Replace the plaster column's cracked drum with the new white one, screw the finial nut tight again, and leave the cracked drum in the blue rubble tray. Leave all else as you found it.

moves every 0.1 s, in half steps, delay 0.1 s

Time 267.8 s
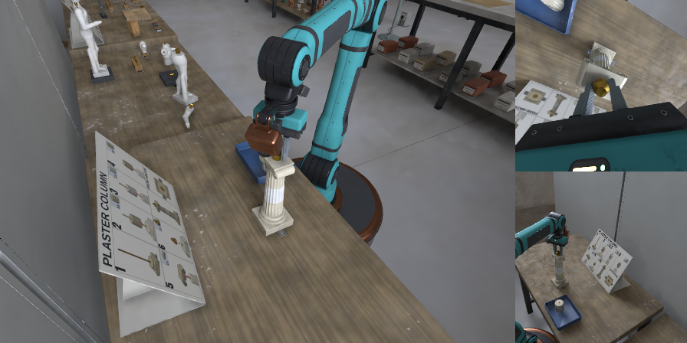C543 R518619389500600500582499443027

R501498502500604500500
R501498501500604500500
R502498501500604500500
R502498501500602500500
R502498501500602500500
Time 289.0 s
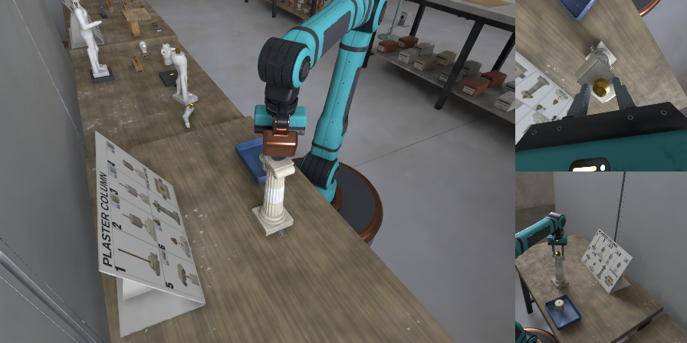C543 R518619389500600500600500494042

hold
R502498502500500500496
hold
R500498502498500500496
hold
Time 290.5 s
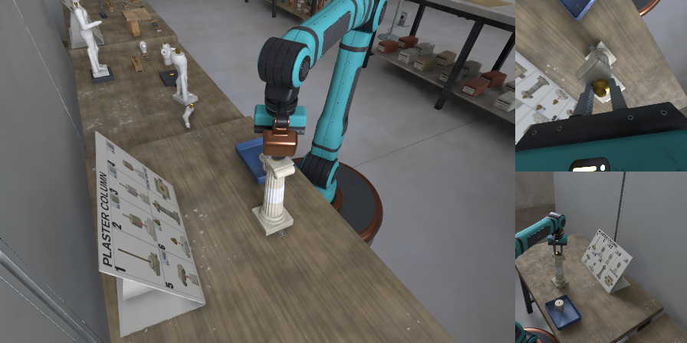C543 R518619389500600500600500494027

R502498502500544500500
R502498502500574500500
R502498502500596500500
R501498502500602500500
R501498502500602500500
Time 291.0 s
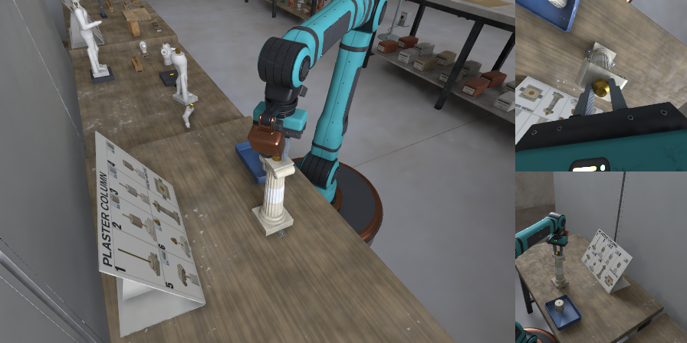C543 R518619389500600500585500448027

R501498502500602500500
R501498502500602500500
R501498501500604500500
R502498501500604500500
R502498501500602500500
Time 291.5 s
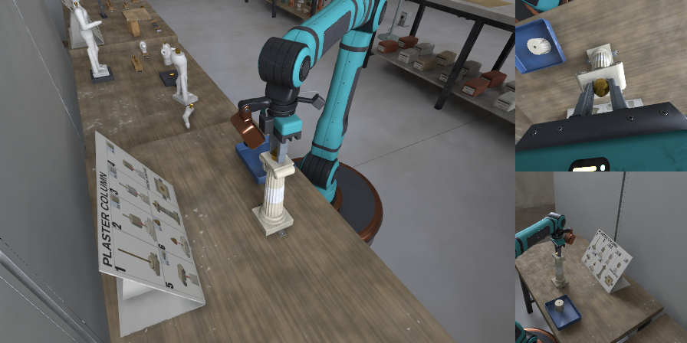C543 R518619389500600500527500404027

R502498501500602500500
R500498502500602500500
R500498502500604500500
R500498502500604500500
R501498502500602500500
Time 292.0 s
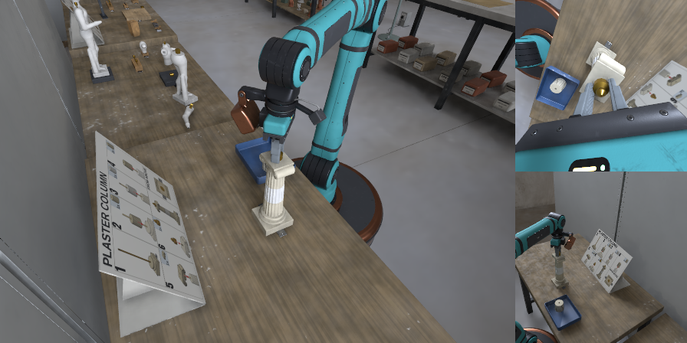C543 R518619389500600500454500411027

R501498502500602500500
R501498502500602500500
R501498501500604500500
R502498501500604500500
R502498501500602500500
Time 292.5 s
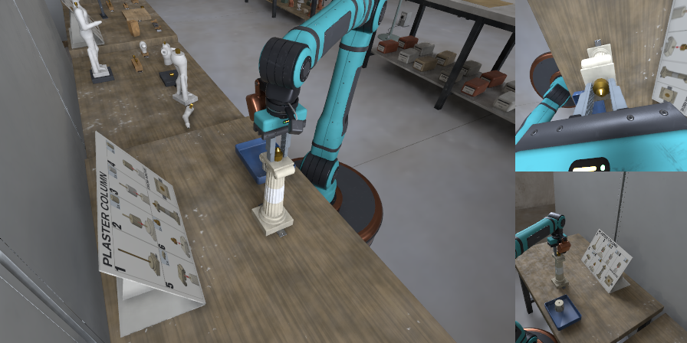C543 R518619389500600500406500466027

R502498501500590500500
R502498502500560500500
hold
hold
hold
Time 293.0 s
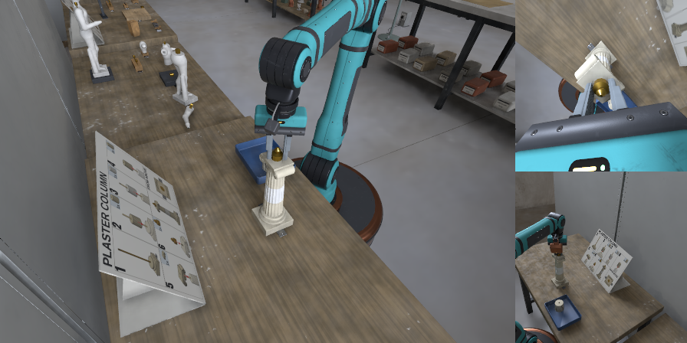C543 R518619389500600500400500506027

hold
R502498502500500500515
hold
hold
hold
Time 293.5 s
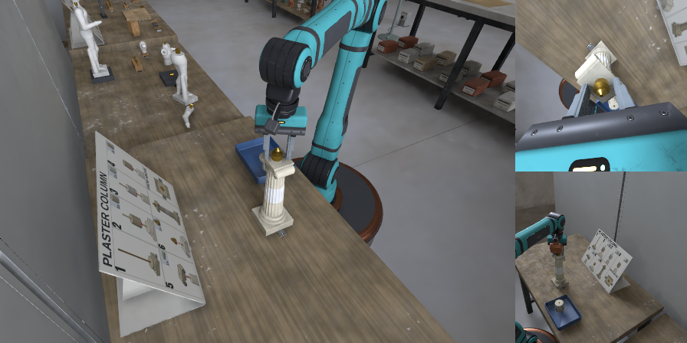C543 R518619389500600500400500506042

hold
R500498502500486500500
R500498502500450500500
R500498502500414500500
R500498500500390500500
R502498500498384500500
R502498501498382499500
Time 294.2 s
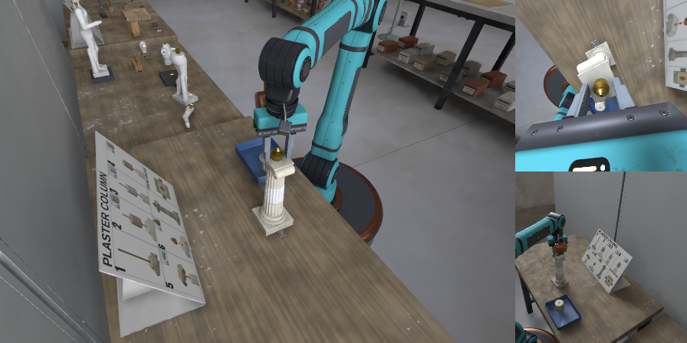C543 R517619389500600500408500460042

R503498504500382500500
R500498503499380502500
R501498501499380501500
R501498502498382501500
R501498504500382500500
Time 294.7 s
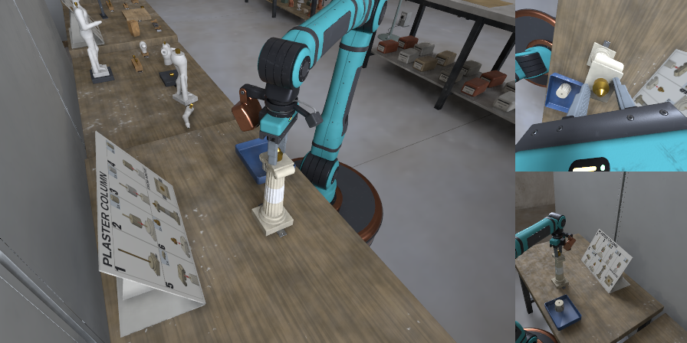C543 R518619389500600499471500404042

R501498504500382500500
R502498502500382500500
R502498500498382500500
R502498501498382499500
R501498503500380500500
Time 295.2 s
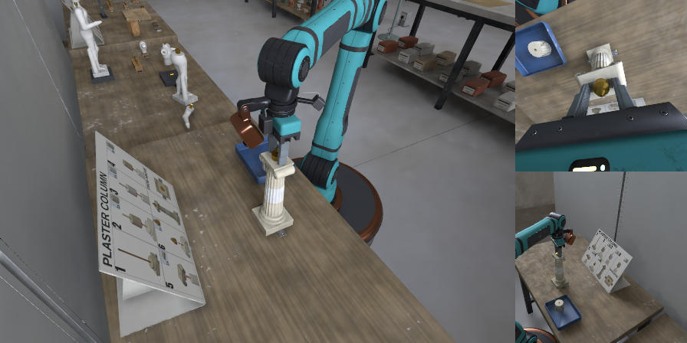C543 R518619389501600500553499415042

R500498503500380500500
R501498501500380500500
R501498502499390498500
R501498502500424500500
hold
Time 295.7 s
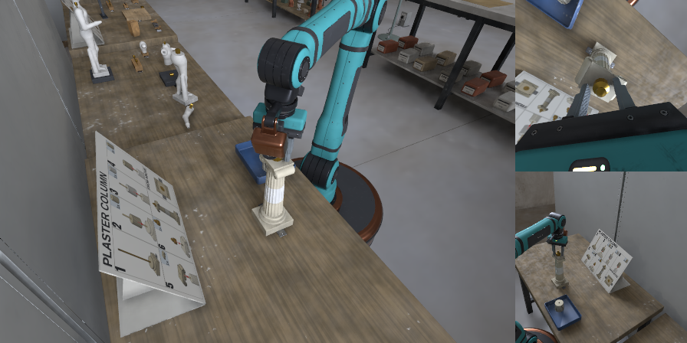C543 R518619389501600500599499484042

R502498502500488500500
hold
hold
R502498502500500500496
hold
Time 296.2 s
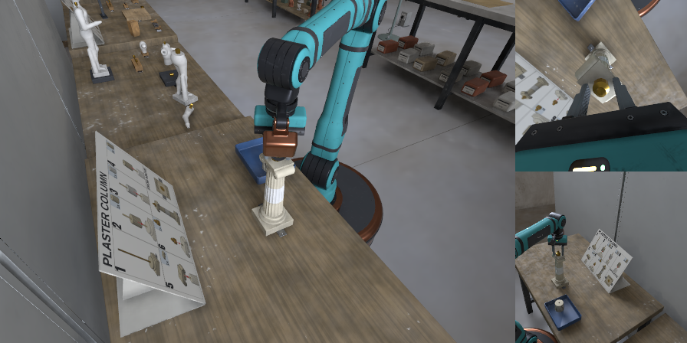C543 R518619389501600501600499494041

R502498502500500500496
hold
R500498502500500500496
hold
R500498502498500500496
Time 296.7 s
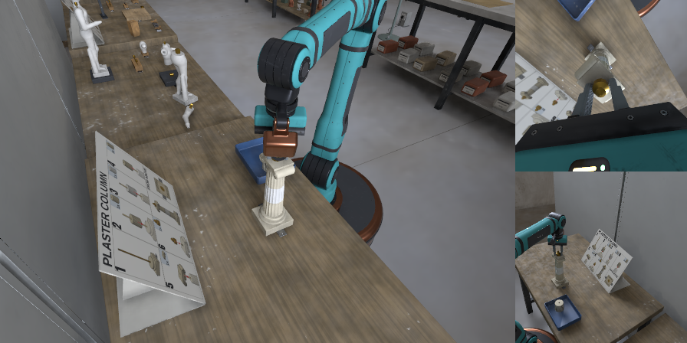C543 R518619389501600501600499494030

hold
R502498502500500500496
hold
hold
hold
